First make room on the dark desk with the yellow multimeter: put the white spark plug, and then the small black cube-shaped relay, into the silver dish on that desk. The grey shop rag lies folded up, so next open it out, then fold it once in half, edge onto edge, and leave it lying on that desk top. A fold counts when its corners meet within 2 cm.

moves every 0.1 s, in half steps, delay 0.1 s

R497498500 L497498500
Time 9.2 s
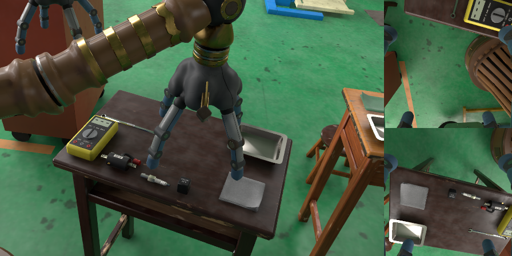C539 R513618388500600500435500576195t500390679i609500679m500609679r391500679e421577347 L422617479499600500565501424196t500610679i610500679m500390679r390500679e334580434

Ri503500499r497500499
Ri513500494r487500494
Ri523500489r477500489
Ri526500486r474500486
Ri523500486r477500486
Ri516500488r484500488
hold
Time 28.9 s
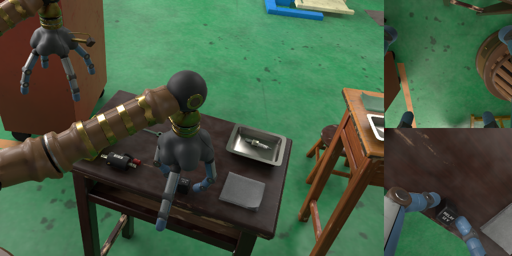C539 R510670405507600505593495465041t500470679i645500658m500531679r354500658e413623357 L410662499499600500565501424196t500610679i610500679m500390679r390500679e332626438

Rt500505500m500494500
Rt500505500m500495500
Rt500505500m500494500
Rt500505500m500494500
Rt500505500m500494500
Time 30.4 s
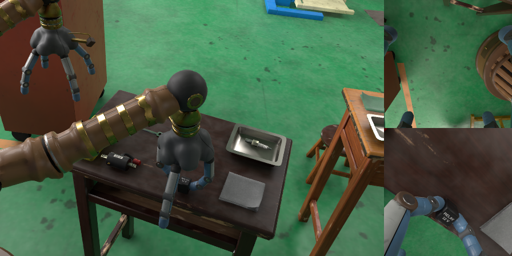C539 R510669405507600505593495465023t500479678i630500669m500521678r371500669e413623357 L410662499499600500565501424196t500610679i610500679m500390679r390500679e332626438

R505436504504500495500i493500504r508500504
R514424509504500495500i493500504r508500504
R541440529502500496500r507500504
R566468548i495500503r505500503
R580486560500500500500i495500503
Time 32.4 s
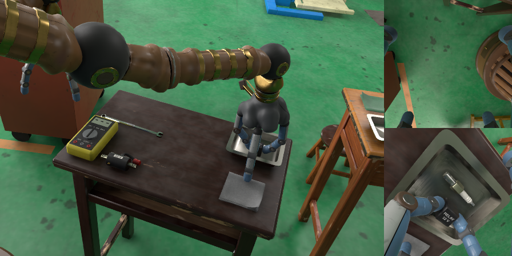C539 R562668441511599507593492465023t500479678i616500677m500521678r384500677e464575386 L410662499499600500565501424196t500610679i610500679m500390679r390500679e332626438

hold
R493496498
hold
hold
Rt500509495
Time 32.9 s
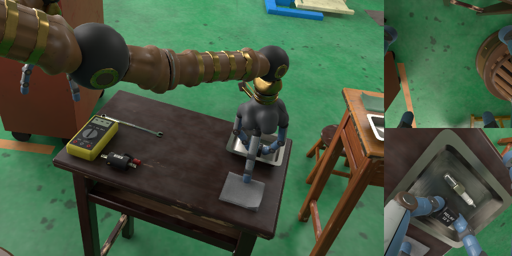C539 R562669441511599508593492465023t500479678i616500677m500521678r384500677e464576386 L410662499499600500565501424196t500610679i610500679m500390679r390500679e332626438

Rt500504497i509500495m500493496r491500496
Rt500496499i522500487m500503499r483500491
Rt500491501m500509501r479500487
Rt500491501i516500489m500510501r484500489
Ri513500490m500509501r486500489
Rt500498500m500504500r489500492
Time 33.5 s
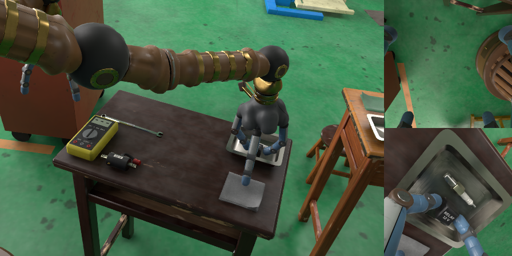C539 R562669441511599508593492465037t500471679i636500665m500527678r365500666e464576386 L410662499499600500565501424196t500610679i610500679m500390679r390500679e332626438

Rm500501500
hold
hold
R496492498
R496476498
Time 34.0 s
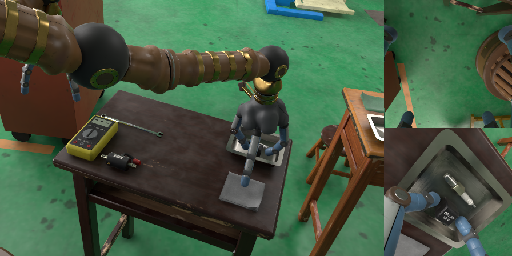C539 R562669441511599508593492465042t500469679i645500658m500531679r355500658e464576386 L410662499499600500565501424196t500610679i610500679m500390679r390500679e332626438

R495456496t500503500m500497500
R494434495t500502499m500497499
R493428488500496500500t500506498i496500503m500492497r502500501
R492452466497484502500t500501500i501500499m500499500r499500499
R491480447495472504500t500503499i499500501m500496499r500500499
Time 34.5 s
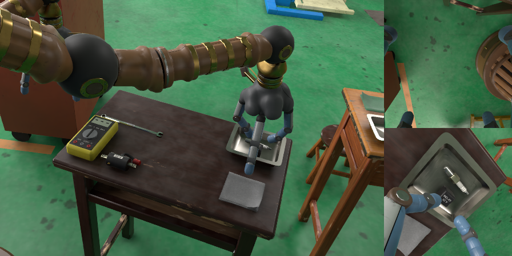C539 R560654438511599508595492470033t500473678i643500660m500526677r358500661e459582386 L410662499499600500565501424196t500610679i610500679m500390679r390500679e332626438

R491498437495468504500t500499501i503500498m500502502r496500496
R490504433494468505500t500502499i500501500m500498499r497500497
R489504431494466505500t500505498i495500504m500493497r499500499
R489504431495466504500t500501500i500500499m500499500r495500495
R487504432495468504500t500502499i498500502m500495498r497500497
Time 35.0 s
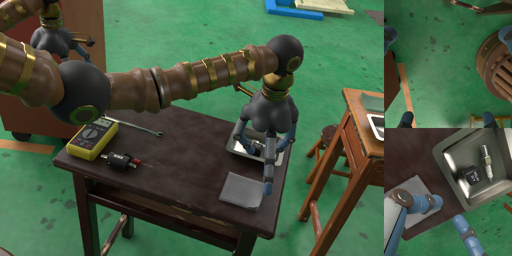C539 R558655422506600506600494499027t500476677i643500660m500523676r360500663e457590379 L410662499499600500565501424196t500610679i610500679m500390679r390500679e332626438

R485504434494468505500t500496502i504500497m500505503r494500494
R487504432494468505500
R488504434494468505500t500497502
R489504438495470504500
R489502446495474504500
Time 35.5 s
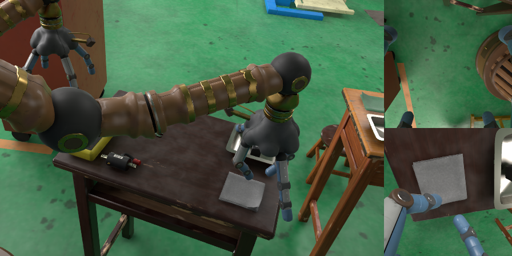C539 R555656403502600502595498530034t500473679i646500658m500526679r360500663e455597369 L410662499499600500565501424196t500610679i610500679m500390679r390500679e332626438

R490502460495480504500
R494500472497486502500
R495500486
hold
hold
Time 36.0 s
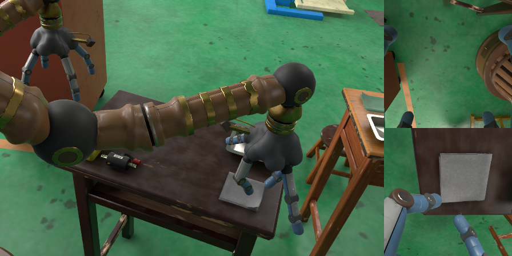C539 R554657395500600500590500543034t500473679i646500658m500527679r360500663e454600364 L410662499499600500565501424196t500610679i610500679m500390679r390500679e332626438

hold
hold
R499512498
R500528497
R500536497
R499536498
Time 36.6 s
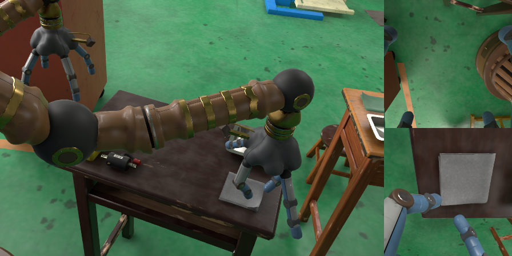C539 R554663395499600500590501543034t500473679i646500658m500527679r360500663e455600364 L410662499499600500565501424196t500610679i610500679m500390679r390500679e332626438

R498532497
R498526497
R497522500
R498520501
R497512500
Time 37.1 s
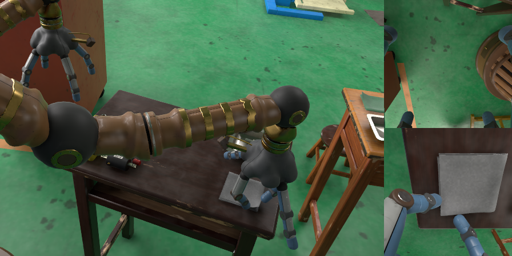C539 R554670394499600500590500543034t500473679i646500658m500527679r360500663e454600363 L410662499499600500565501424196t500610679i610500679m500390679r390500679e332626438

R497500500
hold
Rt500503500m500497500
Rt500505500m500495500
Rt500505500
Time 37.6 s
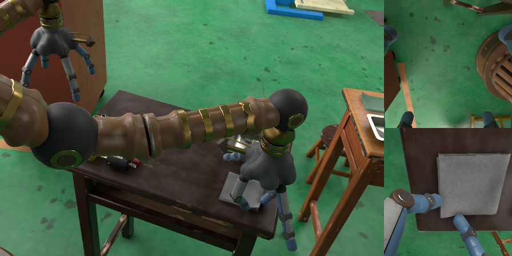C539 R554671394500600500590500543030t500475679i646500658m500525679r360500663e454600363 L410662499499600500565501424196t500610679i610500679m500390679r390500679e332626438

Rt500505500m500495500
Rt500505500m500495500
Rt500505500m500495500
Rt500505500m500494500
Rt500506500m500494500
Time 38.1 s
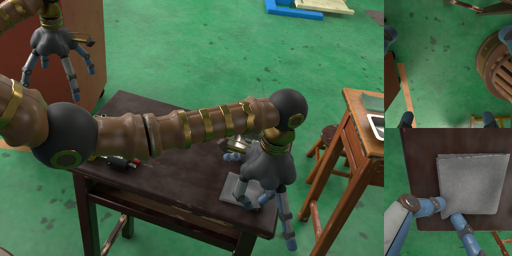C539 R554671394500600500590500543017t500482679i646500658m500519679r360500663e454600363 L410662499499600500565501424196t500610679i610500679m500390679r390500679e332626438

Rt500506500m500494500
Rt500506499m500494499
Rt500506499m500493499
Rt500506499m500494499
Rt500505500m500494500
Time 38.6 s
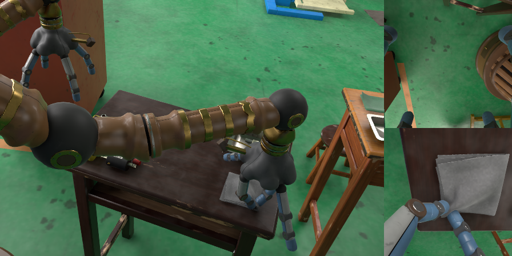C539 R554671394500600500590500543002t500490679i646500658m500511680r360500663e454600363 L410662499499600500565501424196t500610679i610500679m500390679r390500679e332626438

Rt500506500m500492501
Rm500491500
Rt500507497m500490495
R498494501t500513493i497500503m500481491r497500498
R500482503t500518489i493500506m500474486r501500501
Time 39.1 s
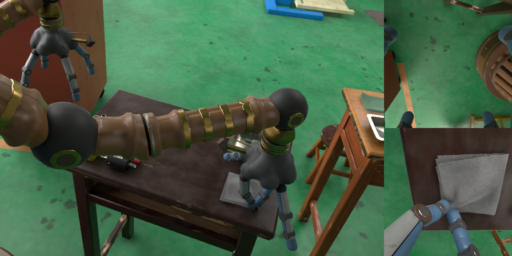C539 R554671394500600500590500543000t500491682i646500658m500510683r360500663e454600363 L410662499499600500565501424196t500610679i610500679m500390679r390500679e332626438

R499470506t500518489i491500508m500472485r505500504e505492514
R499466506i492500507r509500507
R499466506i492500506r509500506
R499468506i492500506r507500505
R498476504i494500504
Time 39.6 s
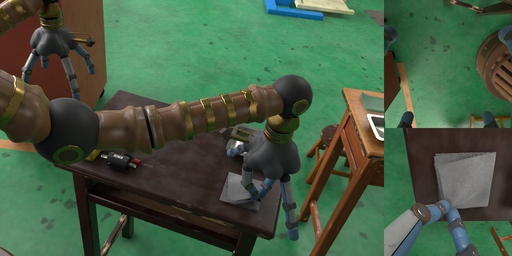C539 R555663396500600500590500543000t500490681i633500668m500508683r369500669e455599365 L410662499499600500565501424196t500610679i610500679m500390679r390500679e332626438

Ri494500504r506500504
Ri497500502r504500502
Ri496500502
Rr502500501
Rr504500502
Ri496500502r505500503
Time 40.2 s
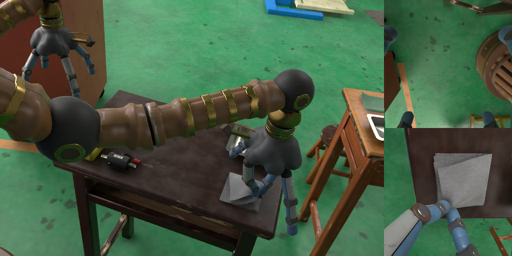C539 R555662396500600500590500543000t500491681i625500673m500508683r375500673e455599365 L410662499499600500565501424196t500610679i610500679m500390679r390500679e332626438

R496496501i495500503
Rr504500502
Ri496500502r502500501
Ri498500500
Ri499500500r501500500
R498496501i498500500
R498488501i496500501r501500500e505484504 L497492500e504490502
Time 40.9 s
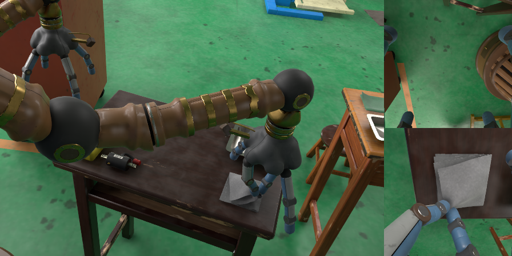C539 R555661396500600500590500543000t500491681i619500676m500508683r381500676e455599365 L410662499499600500565501424196t500610679i610500679m500390679r390500679e332626438

R497476500r503500501e504472502 L497478500e504476502
R497462500i498500501e504460502 L497462500e504462502
R497452500r503500501e506454501 L497452500e505458504
R497444500e507452502 L497446500e506456505
R499450498e505452504 L497452500e506458505
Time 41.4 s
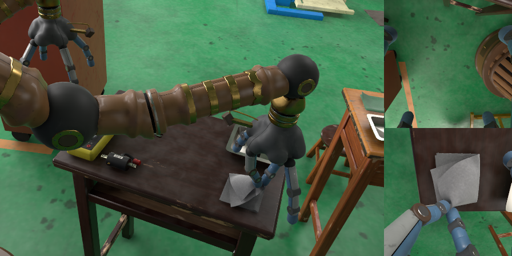C539 R555652397500600500590500543000t500491681i616500677m500508683r384500677e455592365 L410653499499600500565501424196t500610679i610500679m500390679r390500679e332619438

R497456500e505454504 L498458501e505458504
R497460500e506454501 L498460501e505458504
R497458500e506454501 L499458498e505458504
R497456500e505454504 L497458500e504458502
R497458500e505454504 L497460500e504458502
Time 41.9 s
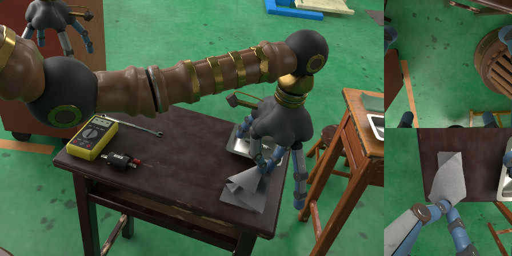C539 R555639396500600500590500543000t500491681i615500677m500508683r385500677e455578366 L410640499499600500565501424196t500610679i610500679m500390679r390500679e332606438

R497458500e506454501 L497460500e504458502
R497466500e506454501 L497468500e501458502
R497478500e504464502 L497480500e501468502
hold
hold
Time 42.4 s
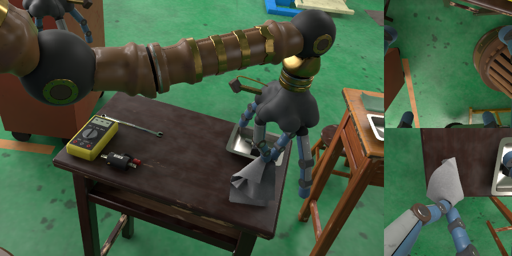C539 R555633396500600500590500543000t500491681i615500677m500508683r385500677e455570365 L410633499499600500565501424196t500610679i610500679m500390679r390500679e332597438

hold
hold
hold
hold
hold
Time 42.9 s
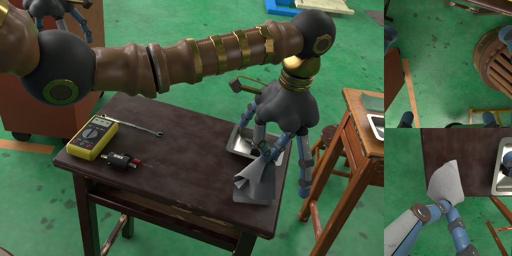C539 R555633396500600500590500543000t500491681i615500677m500508683r385500677e455570366 L410633499499600500565501424196t500610679i610500679m500390679r390500679e332598438

hold
hold
hold
hold
hold
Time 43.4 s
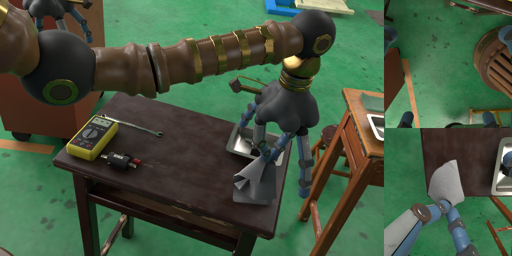C539 R555633396500600500590500543000t500491681i615500677m500508683r385500677e455570366 L410633499499600500565501424196t500610679i610500679m500390679r390500679e332598438

hold
hold
hold
R496494501
R490478507502500499500
R484460512502500496500
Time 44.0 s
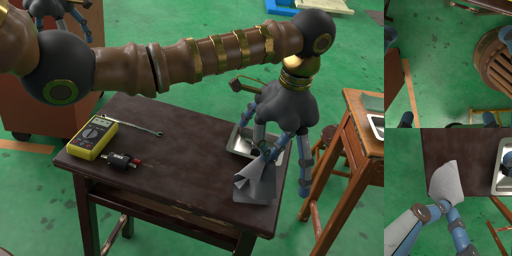C539 R554631397500600501590500543000t500491681i615500677m500508683r385500677e454571366 L410633499499600500565501424196t500610679i610500679m500390679r390500679e332598438

R478440517502500496500
R471428524502500496500
R459432535503500498500
R447446542503500498500
R437468549
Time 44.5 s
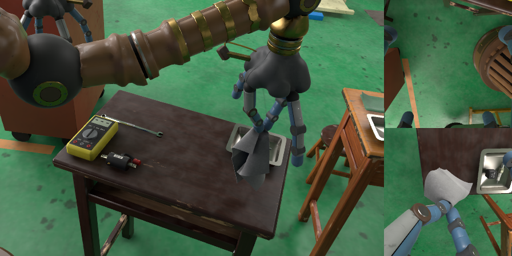C539 R545614405505600504590494543000t500491681i615500677m500508683r385500677e448574369 L410633499499600500565501424196t500610679i610500679m500390679r390500679e332598438

R431486554502500499500
R429494555
R429498555502500499500
R429498555
R431498554
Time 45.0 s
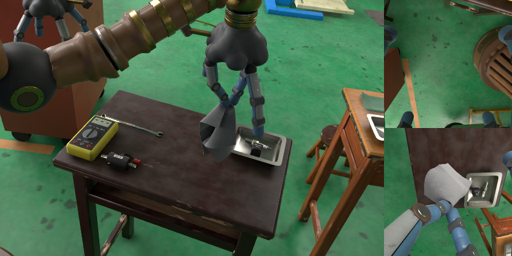C539 R529613419507600505590492543000t500491681i615500677m500508683r385500677e438580371 L410633499499600500565501424196t500610679i610500679m500390679r390500679e332598438

R431498554503500500500
R432496556
R432496553502500499500
R435496551
R448496541502498499500
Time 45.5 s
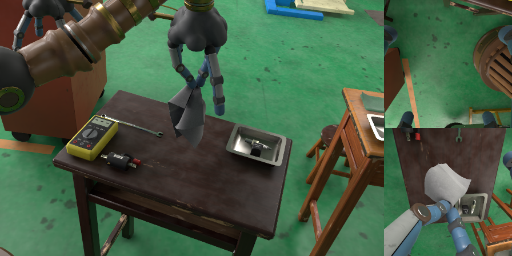C539 R508612436508599506590490542000t500491681i615500677m500508683r385500677e426584374 L410633499499600500565501424196t500610679i610500679m500390679r390500679e332598438

R464496529
R481498514
hold
hold
hold
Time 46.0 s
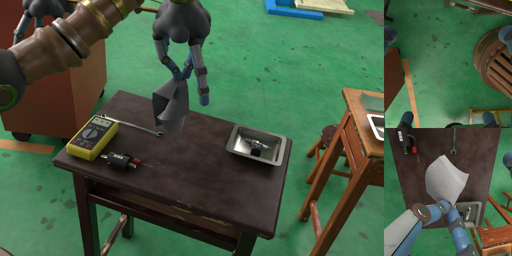C539 R504612440508599507590490543000t500491681i615500677m500508683r385500677e424585375 L410633499499600500565501424196t500610679i610500679m500390679r390500679e332598438

hold
hold
hold
R498500497
hold
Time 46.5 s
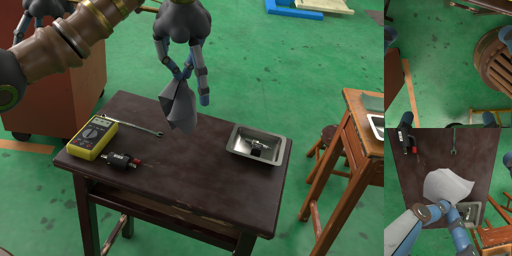C539 R504612440508599507590490543000t500491681i615500677m500508683r385500677e424585375 L410633499499600500565501424196t500610679i610500679m500390679r390500679e332598438

hold
hold
R503498490500494500500
R505500484499486498500
R508502477499480498500
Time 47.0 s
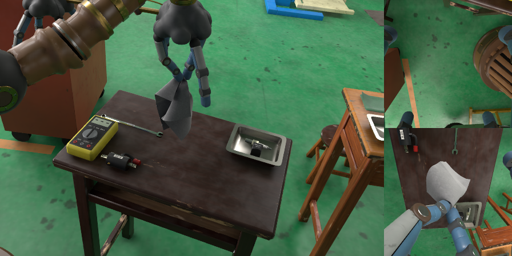C539 R504612438508599507587490547000t500491681i615500677m500508683r385500677e424585374 L410633499499600500565501424196t500610679i610500679m500390679r390500679e332598438

R510502473499476498500
R512504469499472498500
R512504469498472497500
R512504469496472498500
R511504472496474498500
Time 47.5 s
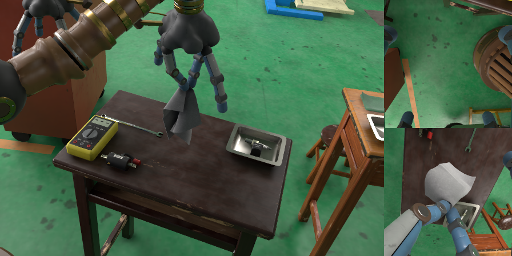C539 R508614430508599507572490569000t500491681i615500677m500508683r385500677e426587369 L410633499499600500565501424196t500610679i610500679m500390679r390500679e332598438

R509504478499480498500
R505502484499486498500
hold
R499498496500498500500
hold
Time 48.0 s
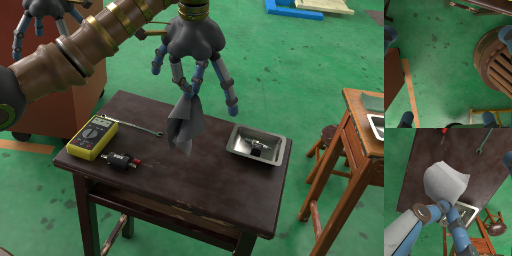C539 R510614427508599507563490577000t500491681i615500677m500508683r385500677e426587367 L410633499499600500565501424196t500610679i610500679m500390679r390500679e332598438

hold
hold
hold
hold
hold
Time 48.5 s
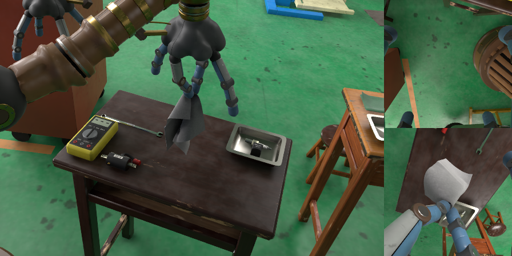C539 R510614427508599507563490577000t500491681i615500677m500508683r385500677e426587367 L410633499499600500565501424196t500610679i610500679m500390679r390500679e332598438

hold
hold
hold
hold
hold
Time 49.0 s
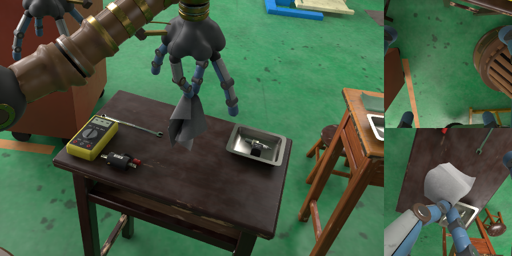C539 R510614427508599507564490577000t500491681i615500677m500508683r385500677e426587367 L410633499499600500565501424196t500610679i610500679m500390679r390500679e332598438

hold
hold
hold
hold
hold
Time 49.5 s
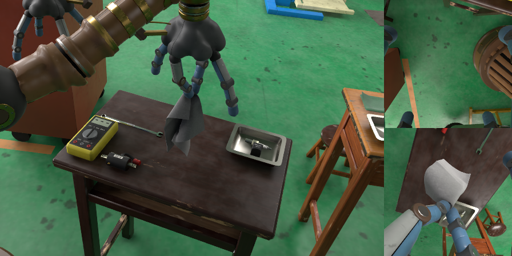C539 R510614427508599507564490577000t500491681i615500677m500508683r385500677e426587367 L410633499499600500565501424196t500610679i610500679m500390679r390500679e332598438

hold
hold
hold
hold
hold
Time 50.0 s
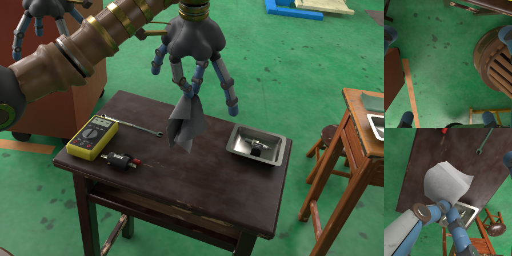C539 R510614427508599507564490577000t500491681i615500677m500508683r385500677e426587367 L410633499499600500565501424196t500610679i610500679m500390679r390500679e332598438

hold
hold
hold
hold
hold
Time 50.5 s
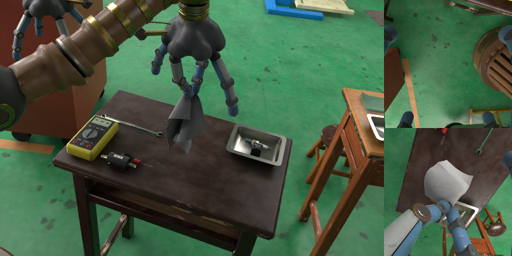C539 R510614427508599507564490577000t500491681i615500677m500508683r385500677e426587367 L410633499499600500565501424196t500610679i610500679m500390679r390500679e332598438

hold
hold
hold
hold
hold
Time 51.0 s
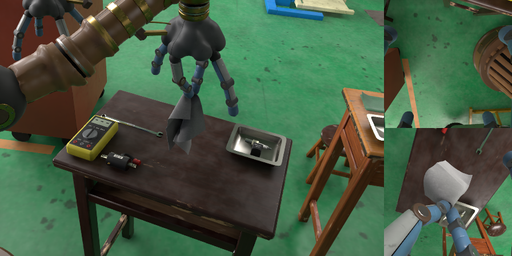C539 R510614427508599507564490577000t500491681i615500677m500508683r385500677e426587367 L410633499499600500565501424196t500610679i610500679m500390679r390500679e332598438

hold
hold
hold
hold
hold
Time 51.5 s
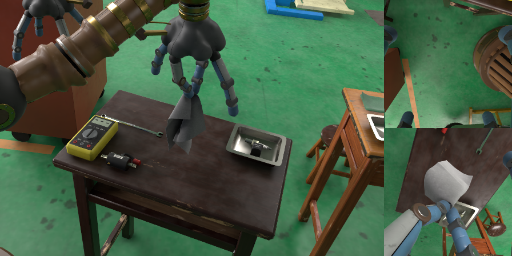C539 R510614427508599507564490577000t500491681i615500677m500508683r385500677e426587367 L410633499499600500565501424196t500610679i610500679m500390679r390500679e332598438

hold
hold
hold
hold
hold
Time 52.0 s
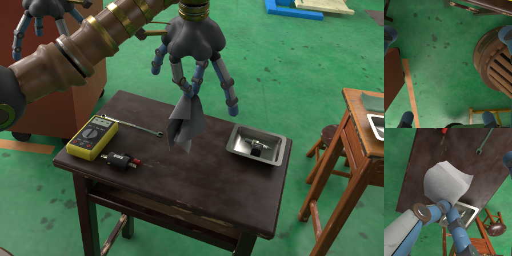C539 R510614427508599507564490577000t500491681i615500677m500508683r385500677e426587367 L410633499499600500565501424196t500610679i610500679m500390679r390500679e332598438

hold
hold
hold
R498498501500504500500
R499498506500510500500
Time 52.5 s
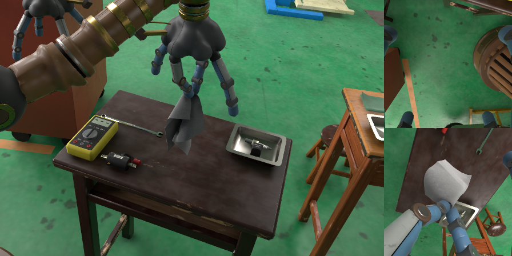C539 R510614427508599507565490576000t500491681i615500677m500508683r385500677e426587367 L410633499499600500565501424196t500610679i610500679m500390679r390500679e332598438

R500498507501514502500
R500500510501518502500
R500500513501524502500
R502498516501528502500
R502498516501530502500
